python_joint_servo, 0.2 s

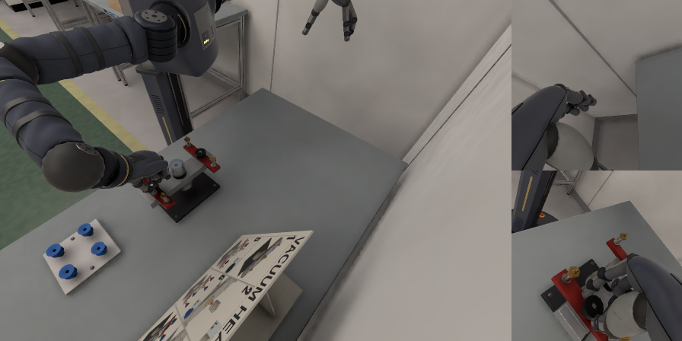R joints 77 121 -84 93 131 -98 -110, 183 -573 118, 0 0 -100, 11 99 0, 4, tips 2 34 125, 29 60 126, 6 45 69, -10 42 62, -21 40 56. L joints 111 4 -79 85 -107 98 -102, 523 -84 313, 0 0 -100, -100 0 0, 96, tips 15 12 123, 21 -106 124, 4 -106 125, -13 -107 122, -28 -104 102. Torso joints 623. Base. Camera 487 -830 587, -12 61 -78, 97 23 3
right.servo_j([1.343, 2.112, -1.462, 1.629, 2.285, -1.714, -1.928])
right.gripper.move(0.004)
right.move_thumb(0.002, 0.034, 0.125)
right.move_index(0.029, 0.060, 0.126)
right.move_middle(0.006, 0.045, 0.069)
right.move_ring(-0.010, 0.042, 0.062)
right.move_little(-0.021, 0.040, 0.056)
left.servo_j([1.943, 0.069, -1.373, 1.480, -1.862, 1.718, -1.779])
left.gripper.move(0.096)
left.move_thumb(0.015, 0.012, 0.123)
left.move_index(0.021, -0.106, 0.124)
left.move_middle(0.004, -0.106, 0.125)
left.move_ring(-0.013, -0.107, 0.122)
left.move_little(-0.028, -0.104, 0.102)
torso.move(0.623)
base.move(0.000, 0.000, 0.000)

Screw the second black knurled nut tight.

right.servo_j([1.343, 2.111, -1.463, 1.628, 2.284, -1.714, -1.929])
right.gripper.move(0.000)
right.move_thumb(0.011, 0.040, 0.123)
right.move_index(0.022, 0.053, 0.122)
right.move_little(-0.021, 0.041, 0.056)
left.servo_j([1.943, 0.069, -1.373, 1.479, -1.862, 1.717, -1.779])
